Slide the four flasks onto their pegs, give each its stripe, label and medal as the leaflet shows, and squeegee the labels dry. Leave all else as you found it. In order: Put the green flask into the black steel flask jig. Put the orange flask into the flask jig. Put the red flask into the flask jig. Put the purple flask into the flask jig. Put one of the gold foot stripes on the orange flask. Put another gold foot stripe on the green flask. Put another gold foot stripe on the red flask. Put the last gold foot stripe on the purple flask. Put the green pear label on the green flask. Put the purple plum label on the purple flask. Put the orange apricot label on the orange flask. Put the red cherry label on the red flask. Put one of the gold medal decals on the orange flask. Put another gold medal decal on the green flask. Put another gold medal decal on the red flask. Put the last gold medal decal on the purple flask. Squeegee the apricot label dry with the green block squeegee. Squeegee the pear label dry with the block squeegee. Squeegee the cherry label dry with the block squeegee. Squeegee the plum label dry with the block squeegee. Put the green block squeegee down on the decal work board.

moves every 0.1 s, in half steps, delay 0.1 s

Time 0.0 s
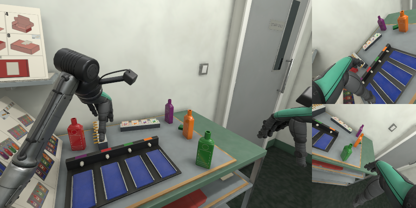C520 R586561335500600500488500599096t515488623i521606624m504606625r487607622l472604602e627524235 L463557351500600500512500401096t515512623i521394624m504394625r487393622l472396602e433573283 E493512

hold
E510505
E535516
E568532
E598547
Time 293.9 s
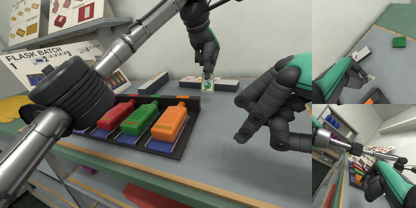C526 R523534286450577539440436548000t521544580i518547624m506544575r490540567l478539560e610505188 L535538361485597481440476424000t515461624i517450625m506456566r490458559l478460554e465519306 E529507

hold
L494496496502508500500
L488494493502516502500
L484490491502522502500
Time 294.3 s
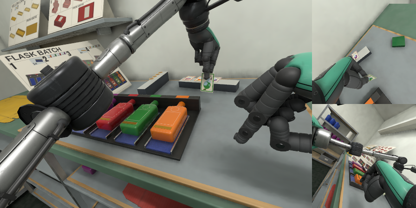C526 R523534286450577539440436548000t521544580i518547624m506544575r490540567l478539560e610505188 L535538361484597482437476426000t515461624i517450625m506456566r490458559l478460554e464519307 E529507

L483486489504526504500
L481486489504530504500
L479486489504532504500
L479490487504534506500
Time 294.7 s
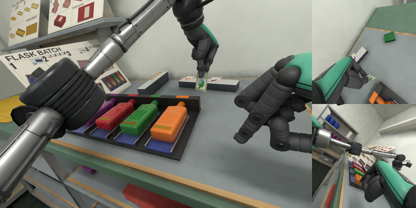C526 R523534286450577539440436548000t521544580i518547624m506544575r490540567l478539560e610505188 L530535359479597489424476440000t515461624i517450625m506456566r490458559l478460554e460519308 E529507

L477492487506534506500
L477494487506534508500
L477494487508534508500
L479496485507534510500
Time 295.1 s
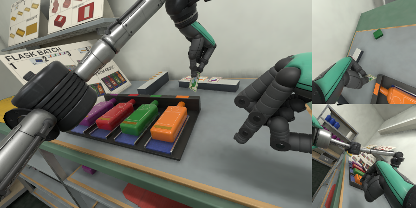C526 R523534286450577539440436548000t521544580i518547624m506544575r490540567l478539560e610505188 L525534357472596500412474460000t515461624i517450625m506456566r490458559l478460554e456519309 E529507

L477498487507534510500
L479498487507532510500e480496501
L477498485507532512500e480494499
L477500485507532514500
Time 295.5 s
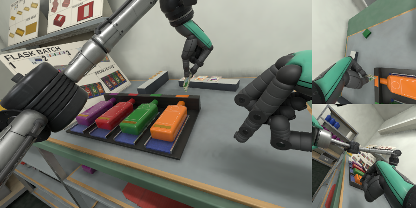C526 R523534286450577539440436548000t521544580i518547624m506544575r490540567l478539560e610505188 L520533355466593514407469482000t515461624i517450625m506456566r490458559l478460554e451519309 E529507

L477498485507532512500
L479504485507532512500
L479500485507532514500
L477502485507530514500
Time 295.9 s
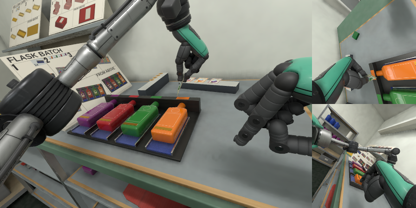C526 R524535286450577539440436548000t521544580i518547624m506544575r490540567l478539560e610506189 L515534353463588529408461502000t515461624i517450625m506456566r490458559l478460554e447521310 E529507

L477502485507530514500
L477504485509530516500
L477504487509530516500
L477504487507530514500
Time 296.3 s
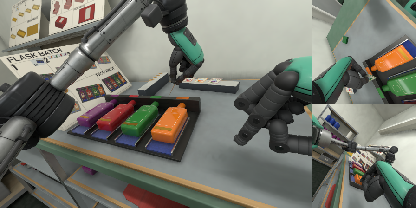C526 R524535286450577539440436548000t521544580i518547624m506544575r490540567l478539560e610506188 L510534351462581544416450520000t515461624i517450625m506456566r490458559l478460554e443522310 E529507

L477504487507532514500e476498497
L477504487507532516500
L477504487507530516500
L477504485507530514500
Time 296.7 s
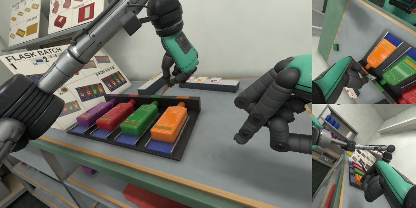C526 R523534286450577539440436548000t521544580i518547624m506544575r490540567l478539560e610506188 L505535348466574558429439535000t515461624i517450625m506456566r490458559l478460554e437522309 E529507

L473504485505530514500
L473504485505532514500t502492497e466494490
L475504487505532514500e465488488
L475504487505532514500e469494488
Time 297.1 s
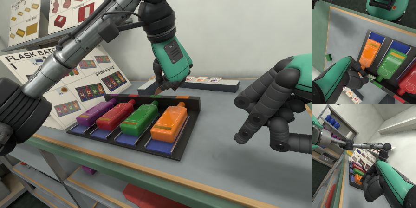C526 R523534286450577539440436548000t521544580i518547624m506544575r490540567l478539560e610505188 L499536346473566570446430546000t515461624i517450625m506456566r490458559l478460554e431522308 E529507

L475504487505532514500
L475504487505532512500
L473506487503532512500
L473506489502532510500
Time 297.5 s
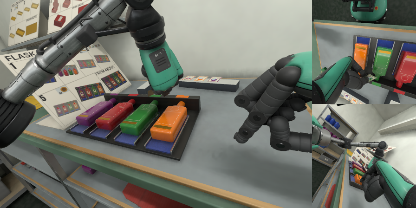C526 R523534286450577539440436548000t521544580i518547624m506544575r490540567l478539560e610505188 L494536343486561578465423554000t516461624i517450625m506456566r490458559l478460554e424522306 E529507

L474504491500534510500
L473504489498534510500
L471504489496534510500
L471502489496534508500
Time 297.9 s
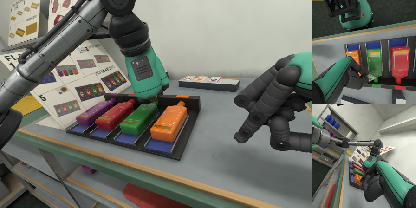C526 R523534286450577539440436548000t521544580i518547624m506544575r490540567l478539560e610505188 L489537341502560580486421560000t516461624i517450625m506456566r490458559l478460554e417524304 E529507

L472502491496534508500
L472502491494534508500
L474502491492532506500e475502485
L476504491492530506500
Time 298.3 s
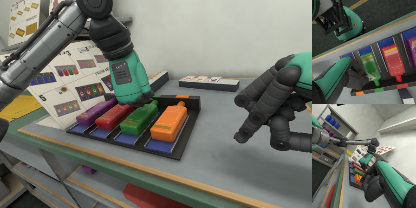C526 R523534286450577539440436548000t521544580i518547624m506544575r490540567l478539560e610505188 L483538339519564575507423564000t516461624i517450625m506456566r490458559l478460554e410527301 E529507

L478502493494528506500
L482502495494524504500
L486504495494518504500
L492510498496512502500
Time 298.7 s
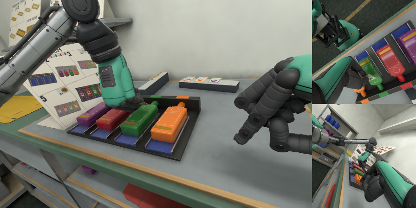C526 R523534286450577539440436548000t521544580i518547624m506544575r490540567l478539560e610506188 L479539338531568567522427564000t516461624i517450625m506456566r490458559l478460554e406528299 E529507

L496512498498506502500
L498508500
hold
L500500500500500500500
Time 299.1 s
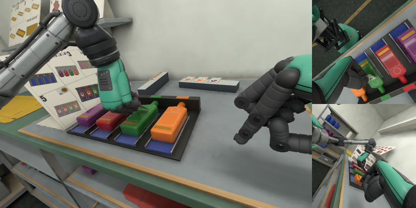C526 R523534286450577539440436548000t521544580i518547624m506544575r490540567l478539560e610506188 L479542338533569564526428564000t516461624i517450625m506456566r490458559l478460554e405529298 E529507

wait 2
L500502500496500500500
L500504502494498500500
L500504504492498500500
L500504502492498500500
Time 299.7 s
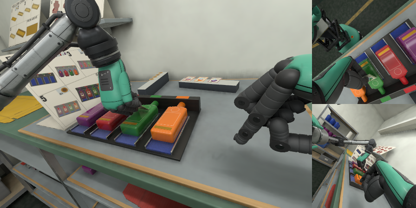C526 R523534286450577539440436548000t521544580i518547624m506544575r490540567l478539560e610506188 L479542338532571562526430567000t516461624i517450625m506456566r490458559l478460554e405529299 E529507

L498508498
L496510494
L496508492
L498508494
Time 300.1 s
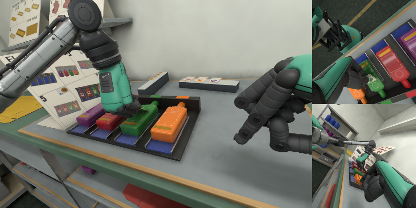C526 R523534286450577539440436548000t521544580i518547624m506544575r490540567l478539560e610506188 L478544337532573561525432569000t516461624i517450625m506456566r490458559l478460554e405530299 E529507

L498510496
L498510496
L498508496
L498506496
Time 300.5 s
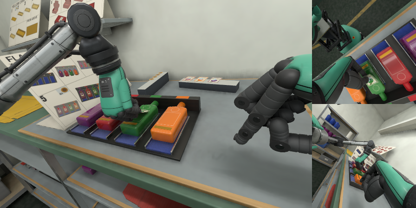C526 R523534286450577539440436548000t521544580i518547624m506544575r490540567l478539560e610506188 L478546336532573561525432569000t516461624i517450625m506456566r490458559l478460554e404531298 E529507

L498504498
L500504498
hold
hold
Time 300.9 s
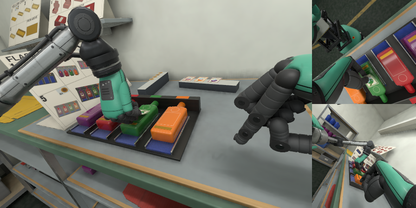C526 R523534286450577539440436548000t521544580i518547624m506544575r490540567l478539560e610506188 L478548336532573561525432569000t516461624i517450625m506456566r490458559l478460554e403531298 E529507

hold
hold
L498498500500498500500
hold
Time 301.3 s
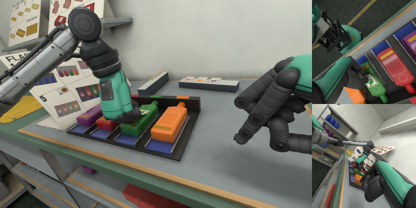C526 R523534286450577539440436548000t521544580i518547624m506544575r490540567l478539560e610506188 L478548336532573561525432569000t516461624i517450625m506456566r490458559l478460554e403531298 E529507

L500500502500498500500
L500500502500496500500
hold
hold
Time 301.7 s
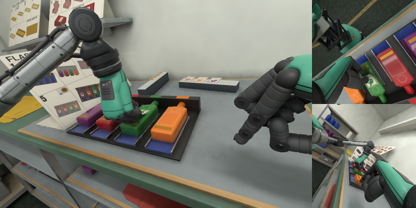C526 R523534286450577539440436548000t521544580i518547624m506544575r490540567l478539560e610506188 L477548336530573561523432569000t516461624i517450625m506456566r490458559l478460554e403531298 E529507

hold
R500500504
R501500516500500498500
R502500534500500494500
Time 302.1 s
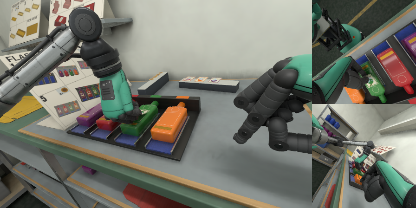C526 R523535287450577539440436548000t521544580i518547624m506544575r490540567l478539560e610506189 L477548336530573561523432569000t516461624i517450625m506456566r490458559l478460554e403531298 E529507

R501498552500500492500
R499500566500498490500e481484561 L498500500
R490502578501496488500e476488577
R480504589501496488500e468490589
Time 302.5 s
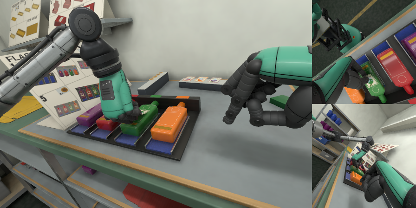C526 R524535299455580539435441547000t521544580i518547624m506544575r490540567l478539560e607502198 L477548336530573561523432569000t516461624i517450625m506456566r490458559l478460554e403531298 E529507

R467506595500494490500e459496598
R453508596500492492500e451506604
R437512593502490494500e445518607 Le498494498
R426516586500490498500e439530605
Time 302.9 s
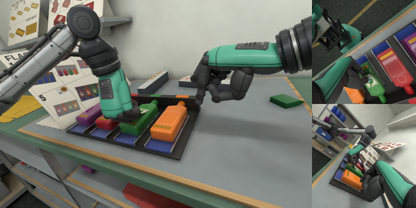C526 R517536320459584535428446544000t521544580i518547624m506544575r490540567l478539560e599500220 L477547336530573561523432569000t516461624i517450625m506456566r490458559l478460554e403531297 E529507

R418516578500490502500e435538597
R415520568500492504500e434544587
R415520558500492506500e434548575
R422520544498494508500e439548563
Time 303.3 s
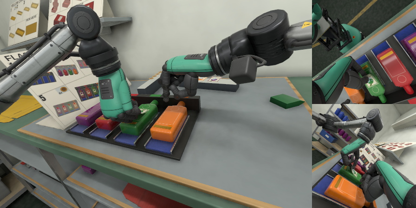C526 R500540337455584530425446539000t521544580i518547624m506544575r490540567l478539560e586508241 L477547336530573561523432569000t516461624i517450625m506456566r490458559l478460554e403530297 E529507

R430520533496496508500e446546547
R443516525498496506500e454538534
R459512516498498506500e467530524
R476506509
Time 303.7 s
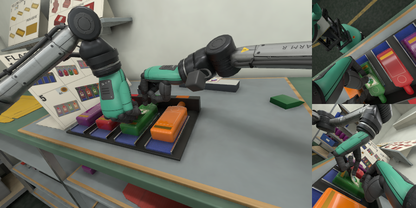C526 R486545344450583526426444537000t521544580i518547624m506544575r490540567l478539560e573518253 L477547336530573561523432569000t516461624i517450625m506456566r490458559l478460554e403530297 E529507

R490502504500500502500
R498500500
hold
hold
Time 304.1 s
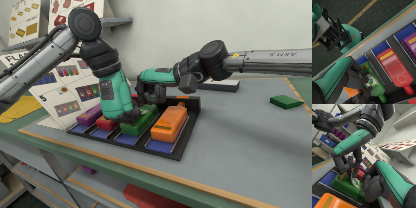C526 R484545345449582525427443537000t521544580i518547624m506544575r490540567l478539560e571520255 L477548336530573561523432569000t516461624i517450625m506456566r490458559l478460554e403530297 E529507

hold
hold
L502500500
hold
hold
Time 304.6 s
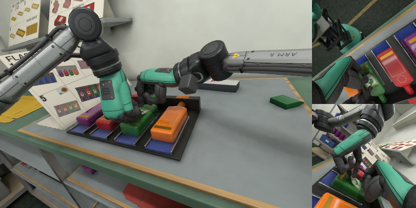C526 R484545345449582525427443537000t521544580i518547624m506544575r490540567l478539560e571520255 L477548336530573561523432569000t516461624i517450625m506456566r490458559l478460554e403530297 E529507

hold
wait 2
L502498500500502500500
hold
L502496498
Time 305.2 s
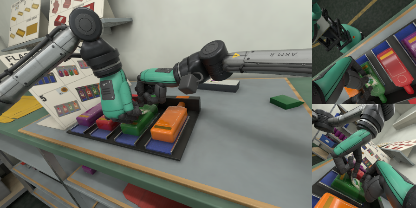C526 R484545345449582525427443537000t521544580i518547624m506544575r490540567l478539560e571520255 L478548336531573561524432569000t516461624i517450625m506456566r490458559l478460554e403530297 E529507

hold
hold
hold
R500502500
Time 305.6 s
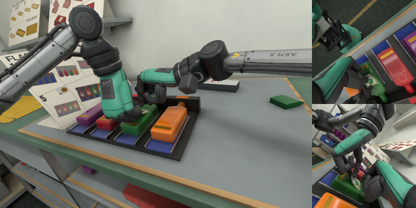C526 R484545345449582525427443537000t521544580i518547624m506544575r490540567l478539560e571520255 L478547336531573561524432569000t516461624i517450625m506456566r490458559l478460554e404530298 E529507

R498504500
R498508498
R500508498502498500500
R500508500
